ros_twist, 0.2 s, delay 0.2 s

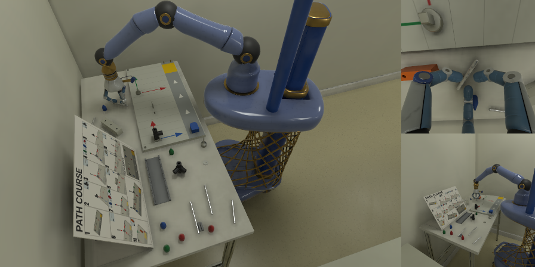R 646 21 25, -1 0 -100, 23 97 -1, 23, tips 0 -20 133, 17 9 133, -17 10 133. Base. Camera 193 917 868, 4 -64 -77, -100 -5 -1

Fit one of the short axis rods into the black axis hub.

twist: {linear: {x: -0.013, y: 0.010, z: -0.020}, angular: {x: 0.00, y: 0.00, z: 0.00}}
gripper: {position: 0.023}
thumb: {thumb_x: 0.000, thumb_y: 0.000, thumb_z: 0.000}
index: {index_x: 0.000, index_y: 0.000, index_z: 0.000}
middle: {middle_x: 0.000, middle_y: 0.000, middle_z: 0.000}
cmd_vel: {linear: {x: 0.000, y: 0.000}, angular: {z: 0.00}}
